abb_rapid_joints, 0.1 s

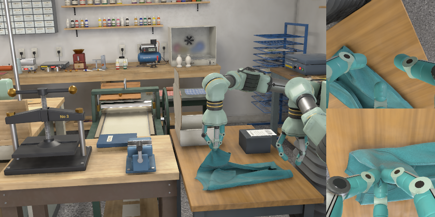R joints 104 3 -94 58 -115 116 47, 584 6 110, 0 0 -100, -86 50 0, 1, tips 0 -8 147, 8 4 148, -7 4 148. L joints 92 40 -66 134 -122 137 136, 338 167 114, 0 0 -100, 0 100 0, 40, tips 0 28 146, 24 -14 146, -24 -14 147. Torso joints 266. Base. Camera 853 1266 622, -6 -96 -27, -100 7 -3
T_ROB_R: MoveAbsJ [103.7,3.0,-94.1,58.3,-115.3,115.6,47.0], vmax, fine, tool0;
T_ROB_R: g_MoveTo 1.1;
T_ROB_R: Set_thumb [0.0,-8.3,147.1];
T_ROB_R: Set_index [7.9,4.3,147.7];
T_ROB_R: Set_middle [-7.3,4.3,148.0];
T_ROB_L: MoveAbsJ [92.3,39.8,-65.5,133.7,-122.2,136.8,135.6], vmax, fine, tool0;
T_ROB_L: g_MoveTo 39.8;
T_ROB_L: Set_thumb [0.0,27.6,146.3];
T_ROB_L: Set_index [24.3,-14.2,146.5];
T_ROB_L: Set_middle [-24.2,-14.0,146.8];
Set_torso [266.2];
Set_base [0.0,0.0,0.0];

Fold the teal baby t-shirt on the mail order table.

T_ROB_R: MoveAbsJ [104.2,4.2,-94.5,59.2,-114.8,115.6,46.6], vmax, fine, tool0;
T_ROB_R: g_MoveTo 42.7;
T_ROB_R: Set_thumb [0.0,21.7,125.7];
T_ROB_R: Set_index [-27.8,-16.5,114.0];
T_ROB_R: Set_middle [29.5,-16.8,113.1];
T_ROB_L: MoveAbsJ [92.4,39.9,-65.5,133.7,-122.1,136.9,135.5], vmax, fine, tool0;
T_ROB_L: g_MoveTo 40.0;
T_ROB_L: Set_thumb [0.0,27.7,146.2];
T_ROB_L: Set_index [24.4,-14.3,146.4];
T_ROB_L: Set_middle [-24.4,-14.4,146.8];
